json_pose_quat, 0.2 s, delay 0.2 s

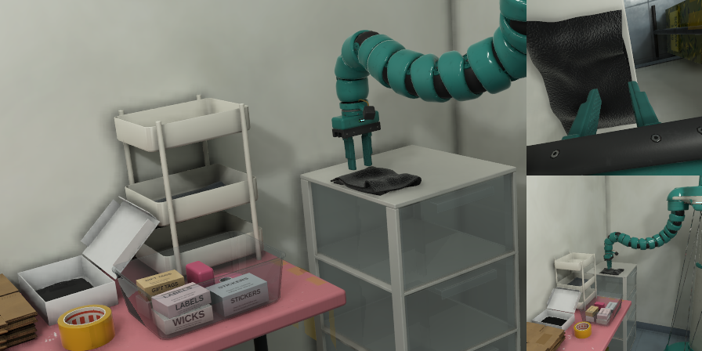R 499 -584 163, -3 4 -100, 71 71 1, 37. Camera 213 1314 679, 26 -93 -26, -97 -24 -10
{"arm": {"position": [0.499, -0.584, 0.163], "rotation": [0.022, -0.382, -0.924, -0.013], "gripper": 0.037}}

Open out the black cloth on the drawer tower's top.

{"arm": {"position": [0.512, -0.576, 0.139], "rotation": [-0.019, -0.403, -0.915, 0.010]}}
